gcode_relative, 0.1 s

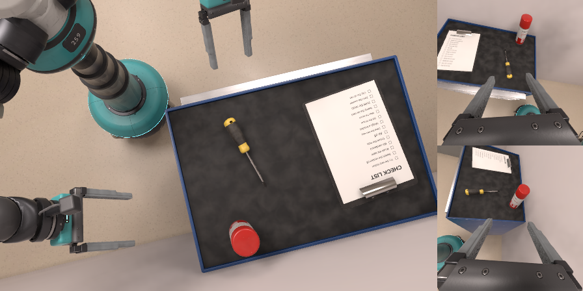R 437 -268 297, 61 28 -74, 62 -76 22, 80. L 437 124 272, 48 -49 -73, -55 -81 19, 70. Camera 548 -114 1005, -5 9 -100, 85 52 0

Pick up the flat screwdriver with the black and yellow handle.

T1 G91 G1 X21.7 Y6.0 Z-3.1 A0.7 B1.4 C-2.5 S80.0
T2 G91 G1 X7.2 Y-8.8 Z-15.6 A1.9 B1.2 C0.2 S70.0
